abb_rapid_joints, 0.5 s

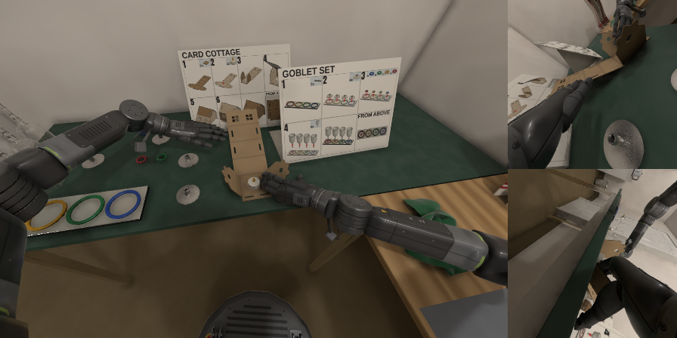R joints 62 54 -81 122 -1 -18 -13, 506 -65 15, 92 21 -34, -22 98 1, 96, tips 15 -13 123, 21 108 123, 4 106 125, -12 107 121, -28 105 102. L joints 88 48 -84 66 133 -57 -81, 626 229 28, 20 -23 -95, -17 95 -26, 29, tips 56 -104 74, 27 -143 97, 4 -153 102, -18 -144 98, -39 -121 88. Torso joints 178. Base. Head 3 40. Camera 162 5 474, 64 4 -77, 5 -100 -1
T_ROB_R: MoveAbsJ [61.9,54.1,-81.0,121.8,-1.4,-18.2,-13.0], vmax, fine, tool0;
T_ROB_R: g_MoveTo 96.0;
T_ROB_R: Set_thumb [14.8,-12.5,122.7];
T_ROB_R: Set_index [21.2,107.6,123.4];
T_ROB_R: Set_middle [4.2,106.1,125.0];
T_ROB_R: Set_ring [-12.2,107.0,121.5];
T_ROB_R: Set_little [-28.4,104.6,102.1];
T_ROB_L: MoveAbsJ [88.2,47.6,-84.4,66.0,133.1,-56.7,-81.1], vmax, fine, tool0;
T_ROB_L: g_MoveTo 29.0;
T_ROB_L: Set_thumb [55.6,-104.2,74.2];
T_ROB_L: Set_index [26.9,-143.3,96.8];
T_ROB_L: Set_middle [4.2,-152.9,102.0];
T_ROB_L: Set_ring [-17.8,-144.4,97.8];
T_ROB_L: Set_little [-39.4,-120.6,88.3];
Set_torso [177.6];
Set_base [0.0,0.0,0.0];
Set_head [3.1,40.1];

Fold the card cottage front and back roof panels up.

T_ROB_R: MoveAbsJ [62.2,54.0,-81.5,121.8,-1.2,-18.5,-13.4], vmax, fine, tool0;
T_ROB_R: Set_thumb [14.9,-12.0,123.1];
T_ROB_R: Set_index [25.2,112.7,120.6];
T_ROB_R: Set_middle [4.1,106.3,125.0];
T_ROB_R: Set_ring [-12.0,106.9,121.1];
T_ROB_R: Set_little [-28.3,104.8,102.1];
T_ROB_L: MoveAbsJ [83.3,35.7,-81.0,47.3,138.1,-66.4,-86.1], vmax, fine, tool0;
T_ROB_L: Set_thumb [55.6,-104.7,74.4];
T_ROB_L: Set_index [27.0,-143.3,96.9];
T_ROB_L: Set_middle [4.2,-153.0,101.9];
T_ROB_L: Set_ring [-18.0,-144.4,97.6];
T_ROB_L: Set_little [-39.9,-122.6,85.3];
Set_base [-0.1,0.1,0.0];
